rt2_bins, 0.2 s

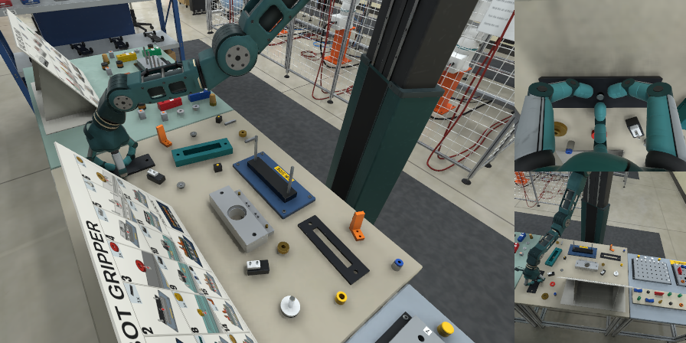R 631 35 6, 0 0 -100, -100 7 0, 25, tips 0 -21 136, 18 11 136, -18 10 136. Base. Camera 359 659 551, -13 -72 -68, -99 14 4

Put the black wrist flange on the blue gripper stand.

0 128 128 128 128 128 128 221 128 132 128 124 126 128 131 126 128 128 128 128
